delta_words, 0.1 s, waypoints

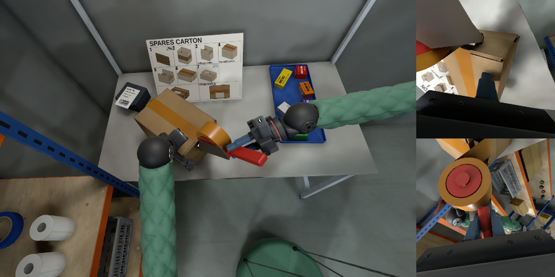R 41 558 231, -89 35 -30, 44 81 -38, 22. L -144 637 301, 7 84 54, -73 41 -54, 0. Base. Camera 845, -5 90 44, 100 6 0

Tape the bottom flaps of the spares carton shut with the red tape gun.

R left 2 down 21 away 1 tipaway 1 tipleft 1 close 21 L right 2 down 7 tipaway 0 B500500500
